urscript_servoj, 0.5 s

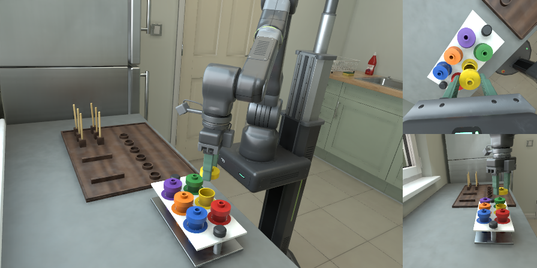R joints -41 30 86 0 63 87, 463 266 155, 1 0 -100, -72 -69 -1, 47. Torso joints 455. Base. Camera 836 800 523, -49 -78 -39, -86 50 9
servoj([-0.7169, 0.5299, 1.4957, 0.0001, 1.1081, 1.5266])
rq_move(146)
set_torso([0.455])
set_base([0.000, 0.000, 0.0000])

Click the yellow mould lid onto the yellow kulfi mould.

servoj([-0.7166, 0.5783, 1.5282, -0.0001, 1.0274, 1.5264])
rq_move(170)
set_base([0.000, 0.000, 0.0002])
